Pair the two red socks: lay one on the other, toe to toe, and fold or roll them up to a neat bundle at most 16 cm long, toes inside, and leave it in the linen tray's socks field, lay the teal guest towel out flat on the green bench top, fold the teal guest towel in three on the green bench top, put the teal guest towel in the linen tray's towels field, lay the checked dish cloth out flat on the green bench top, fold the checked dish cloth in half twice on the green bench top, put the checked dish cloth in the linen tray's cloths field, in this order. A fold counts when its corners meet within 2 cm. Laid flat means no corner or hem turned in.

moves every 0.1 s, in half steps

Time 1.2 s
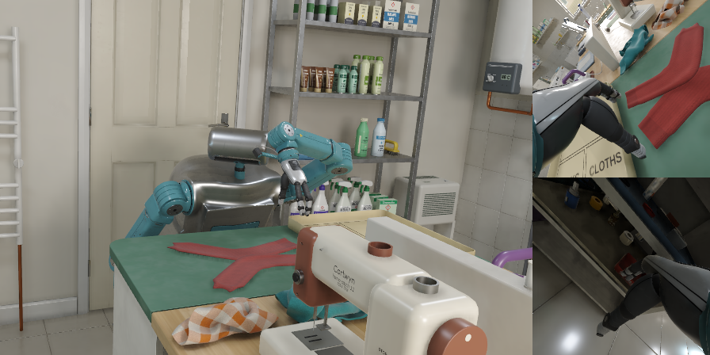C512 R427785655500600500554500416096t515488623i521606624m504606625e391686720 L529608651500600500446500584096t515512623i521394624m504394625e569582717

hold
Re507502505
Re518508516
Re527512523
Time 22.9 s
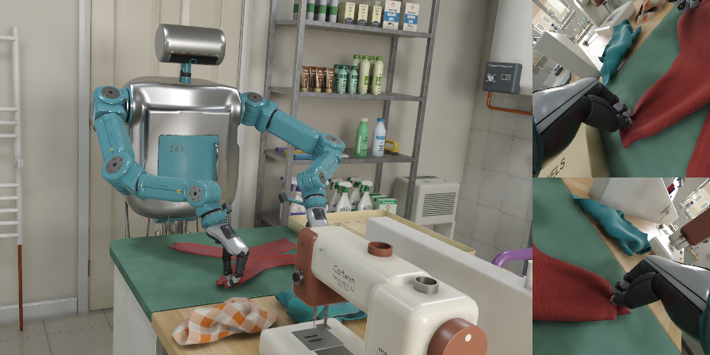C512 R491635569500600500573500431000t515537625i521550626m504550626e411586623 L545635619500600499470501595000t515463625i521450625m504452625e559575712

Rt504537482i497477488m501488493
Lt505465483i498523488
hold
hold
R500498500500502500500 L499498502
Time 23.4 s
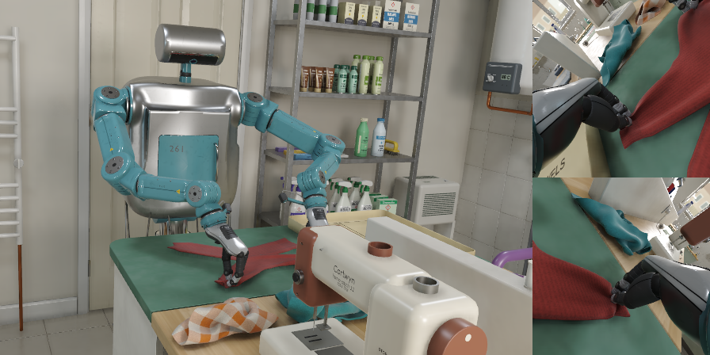C512 R491635569500600500573500431000t515539625i521550626m505549625e411586623 L545635619500600499470501595000t515463625i521451625m506451625e559575712

R497484501 L499486502
R496474504500504500500 L497474501503500499500
R495468506500504500500 L496468500
R492466507500506500500 L494466499
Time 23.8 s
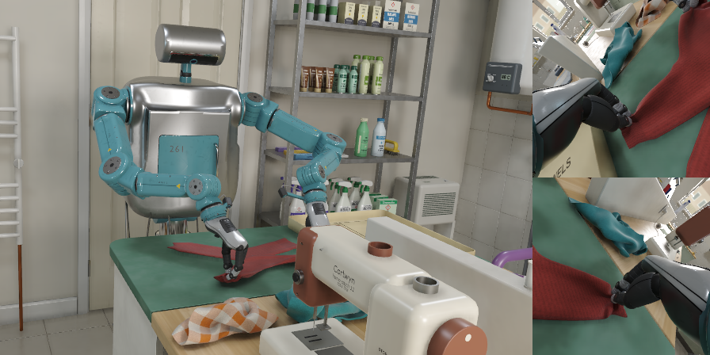C512 R490630570500600500571500430000t515539625i522550626m506549625e409586622 L545630619501600501470500595000t515463625i521451625m507451625e560573712

R491466509500510500500 L496468498
R487466513500512500500 L494468499
R480466517502512501500 L493466501
R475466519502512501500 L490466502
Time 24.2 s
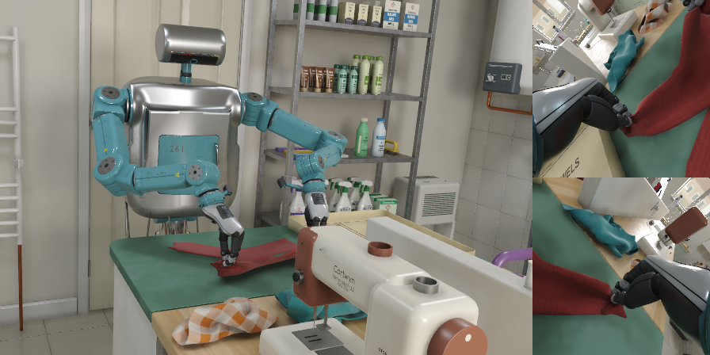C512 R487623573500600500565500424000t515539625i522550626m506549625e406587621 L543623619501600501470500595000t515463625i521451625m507451625e561570711

R474466521500512500500 L489466504
R473468522500512500500 L489464504
R474470525500512500500 L489466504
R473470527501512503500 L487470503
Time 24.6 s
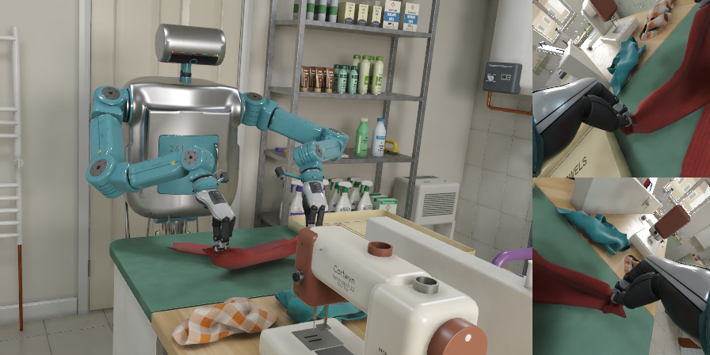C512 R481616578501600500558499418000t515539625i522550626m506549625e401589621 L541616620501600501470500595000t515463625i521451625m507451625e562568711

R474472529501512503500 L487472503
R472474529500510500500 L489474504
R473476527498510499500 L488478505498500499500
R475478528496510498500 L488478505496500500500
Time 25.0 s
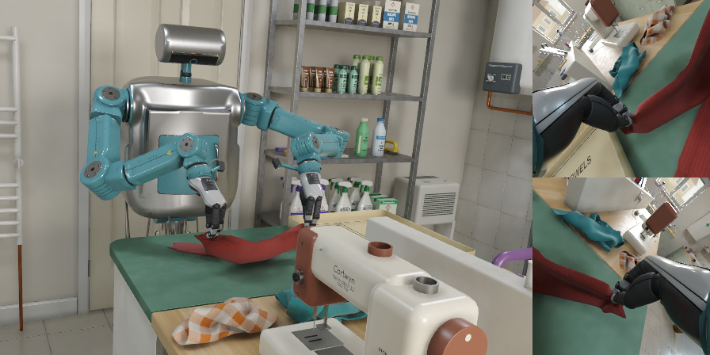C512 R476610584501600499551499414000t515539625i522550626m506549625e397590621 L539610621501600500470500595000t515463625i521451625m507451625e562566711

R476480530496510498500 L488478505496500500500
R475482532498508499500e485504499 L487478503496500498500
R477484533498508499500 L486478502496500498500e504488497
R474484534498510499500 L486480502496500498500
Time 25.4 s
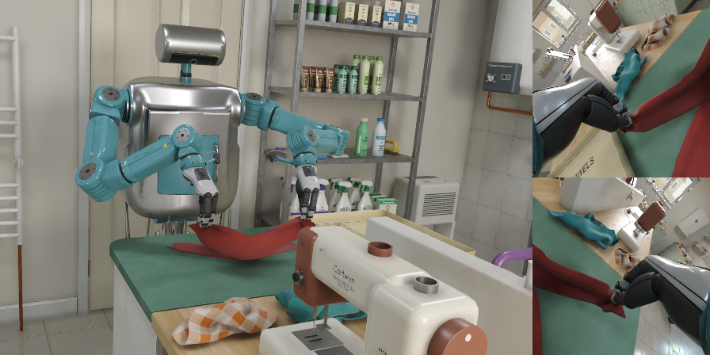C512 R470606591502600496545496411000t515539625i522550626m506549625e394592622 L536605622502600497470504595000t515463625i521451625m507451625e563564711

R473484536497510501500 L487482504496500498500
R473482536496510500500 L487482504
R472482538496508498500 L487484504496500500500
R472484538498508499500 L485486504
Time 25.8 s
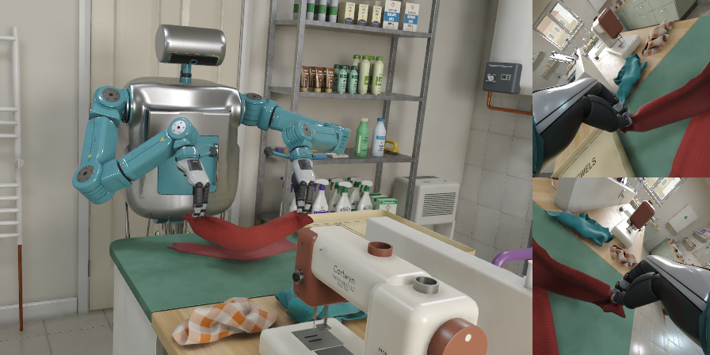C512 R465602599503600493539492408000t515539625i522550626m506549625e391594623 L533601622502600494470507595000t515463625i521451625m507451625e563563711

R472486538498510499500 L487488503496500498500
R482490527 L491490500
L497496501
L500500500
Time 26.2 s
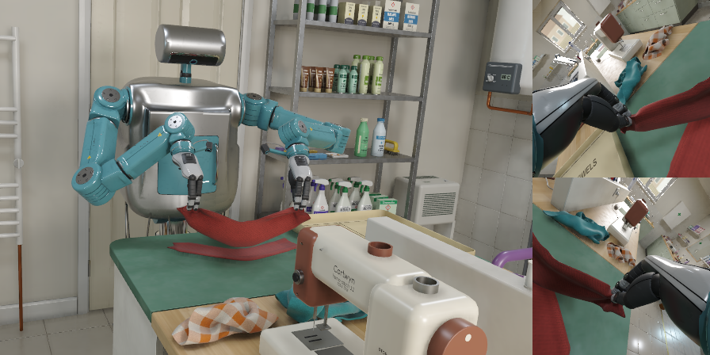C512 R461599604504600492534491406000t515539625i522550626m506549625e391595624 L531599623503600492470508595000t515463625i521451625m507451625e563563711

hold
hold
hold
hold
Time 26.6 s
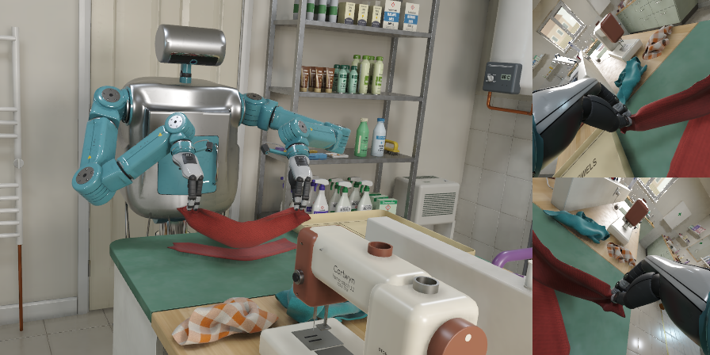C512 R461600604503600492534492407000t515539625i522550626m506549625e391595624 L531599623503600492470508595000t515463625i521451625m507451625e563563711

hold
hold
hold
hold
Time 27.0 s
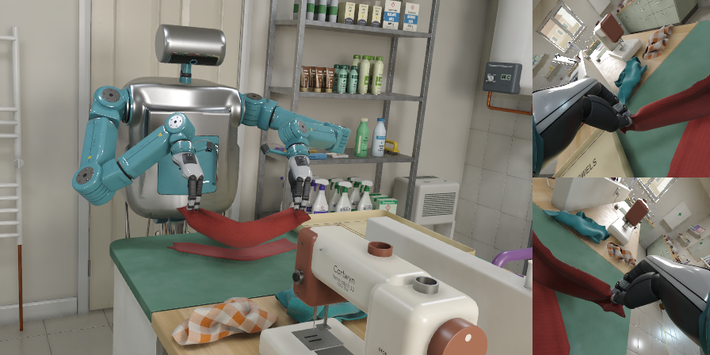C512 R461600604503600492535492407000t515539625i522550626m506549625e391595624 L531599623503600492470508595000t515463625i521451625m507451625e563563711

hold
R509502482498500499500 L508502479498500499500
R517506466496500500500 L514506462496500500500
R516510468496500500500 L515510465496500500500
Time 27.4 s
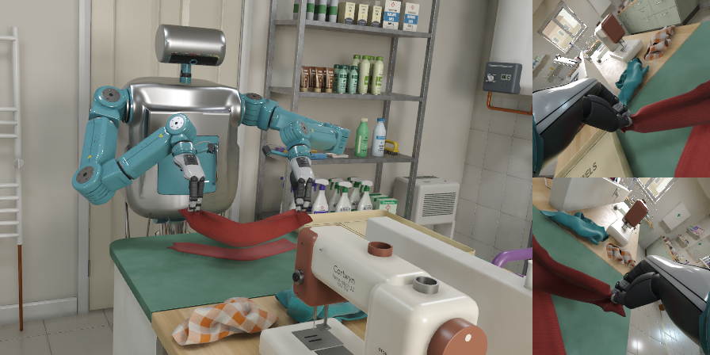C512 R463600601503600491535490407000t515539625i522550626m506549625e392594623 L533600619503600491470510595000t515463625i521451625m507451625e562564709

R509512482496500498500 L512512481494500499500
R501514498495498497500 L503516499494498499500
R496518512495496497500 L496520513495498497500
R492522521495494497500e476512508 L491520522495498497500
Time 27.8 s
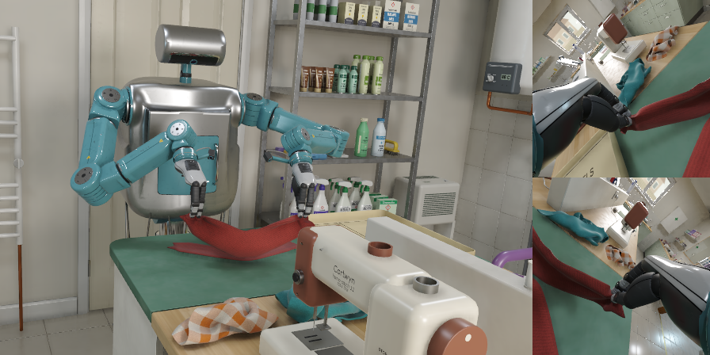C512 R463603599504599488536487408000t515539625i522550626m506549625e390596624 L533603617504599487469514594000t515463625i521451625m507451625e562566710

R490524529 L489522526496498500500
R490520533 L487520530494496499500
R492516534502498501500 L489516535493494496500
R491514536504498502500 L491516540493494496500
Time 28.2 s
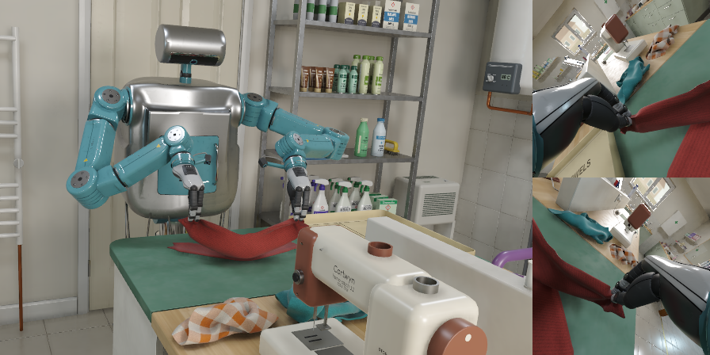C512 R462607606505599487538486409000t515539625i522550626m506549625e386599627 L531607624506598483467518593000t515463625i521451625m507451625e563569715

R487514538504500502500 L489518544495494497500e505504534
R487514540504500502500 L486518542495494497500
R487516538504498502500 L487518540493494496500
R489518535505498503500 L488520537495492497500
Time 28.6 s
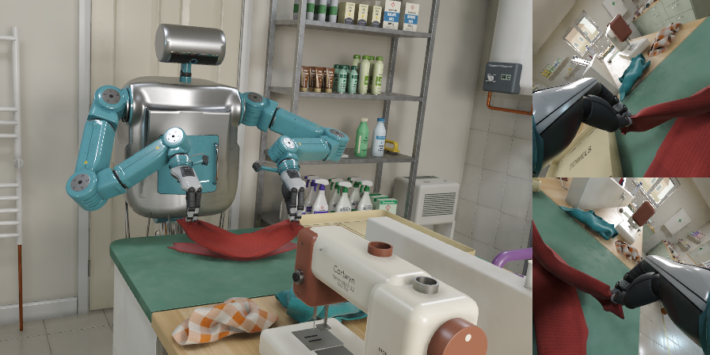C512 R459611614505599489539488409000t515539625i522550626m506549625e385602630 L529611632509597478463524590000t515463625i521451625m507451625e563571722

R489518530 L490518533496492498500
R492518530504500502500 L489518530496492498500
R492516530 L489520530496492498500
R494518530504500502500 L489520530496492498500
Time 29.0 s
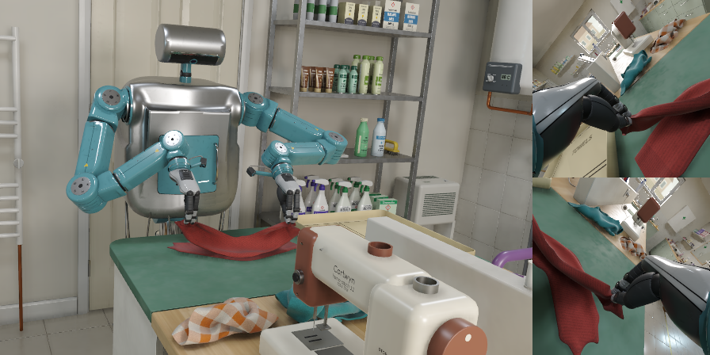C512 R457614621503600492539491408000t515539625i522550626m506549625e384604633 L527615639512596475458527587000t515463625i521451625m507451625e563574726

R495518529e495508506 L489518530496492498500
R494522526504500502500 L490518529496492498500
R492524525 L491520527496492498500
R490524524 L491524527497492496500
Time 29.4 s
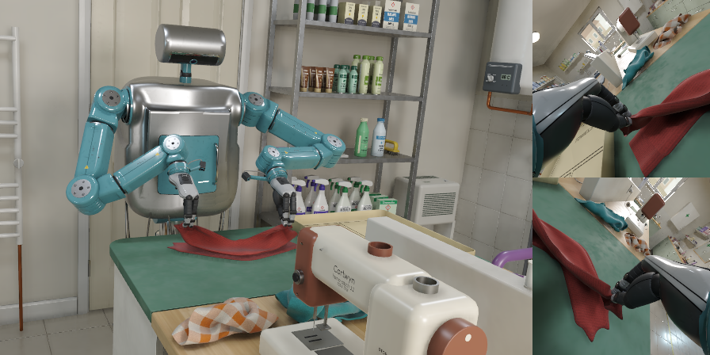C512 R456619627502600494539493408000t515539625i522550626m506549625e382606635 L525619645514595473454530583000t515463625i521451625m507451625e562578729

R490522524 L489526526499492497500e494514504
R492524525 L490528524498492499500
R493526523 L493528523498494499500
R493528523 L494530526498494499500
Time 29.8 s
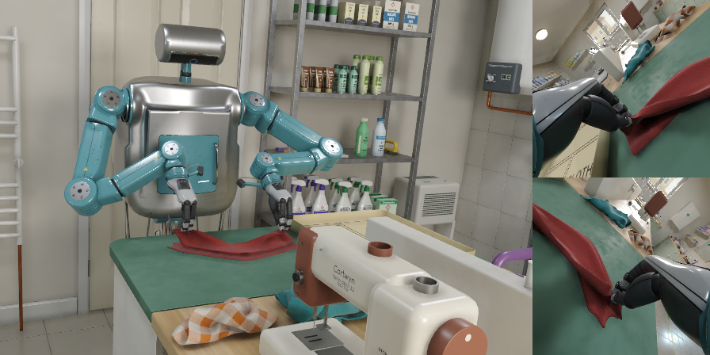C512 R454624632502600494539493408000t515539625i522550626m506549625e380609639 L523625651517595473450532580000t515463625i521451625m507451625e560581730

R493528523 L495530524498492499500
R493530523 L494532521498492499500
R493530519 L493528519499494497500
R496518509 L494518513498496499500
